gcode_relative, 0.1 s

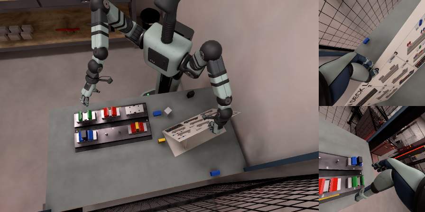R 539 -159 1178, 0 0 -100, 100 0 0, 81, tips 13 -10 103, 18 89 104, 3 90 105, -11 90 102. L 280 467 1136, -32 -38 -87, -48 -72 50, 0, tips 14 -36 102, 17 -48 105, 2 -48 105, -10 -48 101. Base. Camera 766 346 2129, -38 -17 -91, -55 83 8

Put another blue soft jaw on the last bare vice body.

T2 G91 G1 X-0.3 Y-0.1 Z0.0
T2 M100 (thumb) 0.7 1.4 -0.4
T2 M100 (index) 0.1 -1.3 0.3
T2 M100 (middle) 0.1 -1.0 0.2
